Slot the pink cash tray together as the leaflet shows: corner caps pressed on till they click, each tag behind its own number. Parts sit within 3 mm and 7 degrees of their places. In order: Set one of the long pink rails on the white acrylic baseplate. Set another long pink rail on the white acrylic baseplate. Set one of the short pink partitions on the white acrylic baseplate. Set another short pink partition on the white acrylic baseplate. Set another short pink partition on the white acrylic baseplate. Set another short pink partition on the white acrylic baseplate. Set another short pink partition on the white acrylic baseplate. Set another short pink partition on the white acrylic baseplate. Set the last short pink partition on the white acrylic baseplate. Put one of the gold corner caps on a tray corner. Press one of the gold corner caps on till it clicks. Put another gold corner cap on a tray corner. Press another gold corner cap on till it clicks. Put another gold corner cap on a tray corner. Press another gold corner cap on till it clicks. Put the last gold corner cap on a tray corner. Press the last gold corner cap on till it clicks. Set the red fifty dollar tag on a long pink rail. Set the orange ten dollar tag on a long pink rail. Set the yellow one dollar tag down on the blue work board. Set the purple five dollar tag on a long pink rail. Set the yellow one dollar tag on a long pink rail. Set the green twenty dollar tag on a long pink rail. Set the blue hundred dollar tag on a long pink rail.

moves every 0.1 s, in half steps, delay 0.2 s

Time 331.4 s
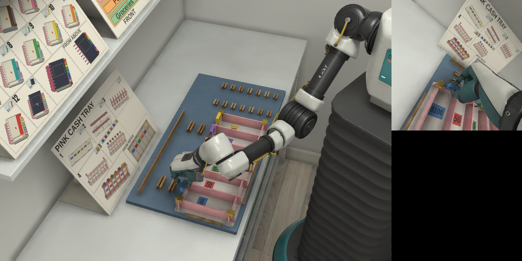C545 R483793485498600501407498537000t515536624i516557625m507545563r490542556l478542551e574757519

R504498502501502504500
R503500500
R504504499501500501500
R503504500
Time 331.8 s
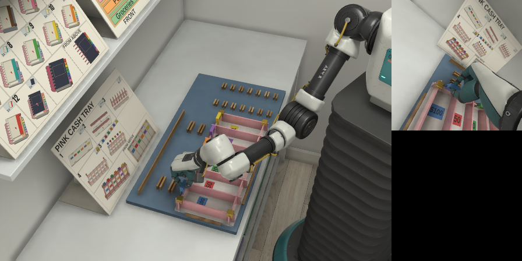C545 R484793485497600502408496538000t515536624i516557625m507545563r490542556l478542551e575757519

R503506500
R503506500t502511497r500501500
R503506500
R503506500
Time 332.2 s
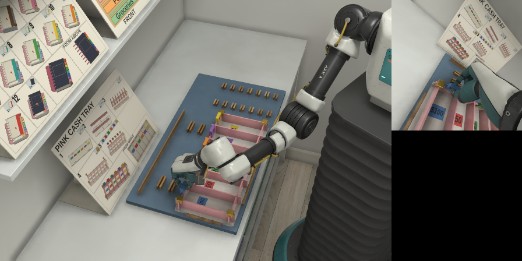C545 R484795485495600503408495538000t515536624i516557625m507545563r490542556l478542551e576757519

R503508500
R503508500
R503504500
R503504500
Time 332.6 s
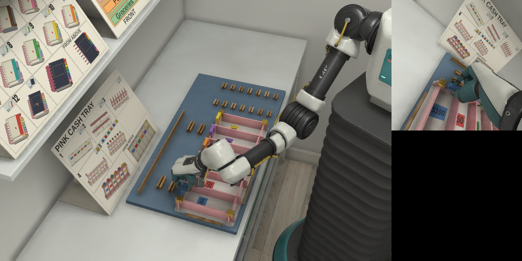C545 R484797485495600503408495538000t515536624i516557625m507545563r490543556l478542551e576758519

hold
hold
R501498499500500500500
hold
